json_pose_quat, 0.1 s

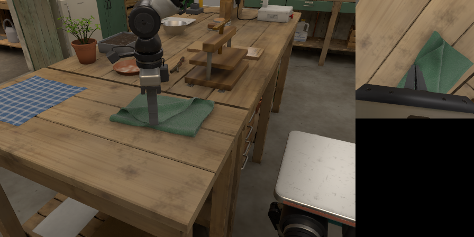R 618 219 878, 3 -5 -100, 52 -85 6, 3. Camera 265 761 1280, 39 -76 -53, -90 -44 -2
{"arm": {"position": [0.618, 0.219, 0.878], "rotation": [0.027, 0.962, 0.273, 0.009], "gripper": 0.003}}

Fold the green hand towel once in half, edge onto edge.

{"arm": {"position": [0.628, 0.207, 0.899], "rotation": [0.028, 0.950, 0.310, 0.023], "gripper": 0.005}}
